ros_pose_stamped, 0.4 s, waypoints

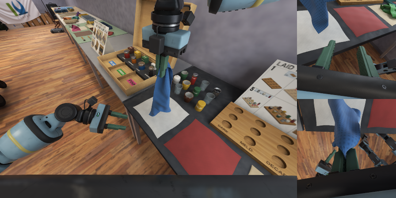R 469 -40 1132, -1 0 -100, -61 -79 0, 3. L 399 109 923, 0 -93 -36, -100 0 0, 44. Base. Head 0 49. Camera 187 0 1320, 66 0 -75, 0 -100 0
right_pose: {position: {x: 0.4690, y: -0.0396, z: 1.1316}, orientation: {x: 0.947, y: -0.322, z: -0.003, w: 0.000}}
right_gripper: {position: 0.0025}
left_pose: {position: {x: 0.3994, y: 0.1089, z: 0.9233}, orientation: {x: 0.583, y: -0.583, z: 0.400, w: 0.400}}
left_gripper: {position: 0.0439}
base: {forward: 0.0000, left: 0.0000, turn_left: 0.000}
head: {pan: 0.002, tilt: 0.851}

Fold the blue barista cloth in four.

right_pose: {position: {x: 0.4764, y: -0.0405, z: 1.1157}, orientation: {x: 0.946, y: -0.323, z: -0.003, w: 0.000}}
right_gripper: {position: 0.0000}
base: {forward: 0.0000, left: 0.0002, turn_left: 0.000}
